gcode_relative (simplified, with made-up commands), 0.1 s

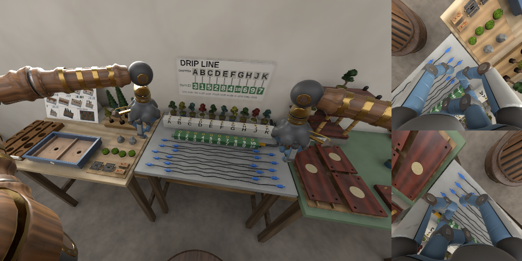R 572 -294 191, -1 -15 -99, 4 99 -15, 0, tips 0 -10 165, 22 0 179, 0 -31 67, -22 0 179. L 589 327 210, -2 16 -99, -6 99 16, 0, tips 0 11 166, 22 0 179, 0 29 67, -22 0 179. Base. Camera 118 12 700, 72 12 -68, 16 -99 0

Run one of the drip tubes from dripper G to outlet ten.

T1 G91 G1 X-1.4 Y-2.4 Z-3.4 A-0.3 B0.0 C0.2 S0.0
T2 G91 G1 X-3.5 Y-7.7 Z-7.3 A0.0 B0.0 C0.0 S0.2
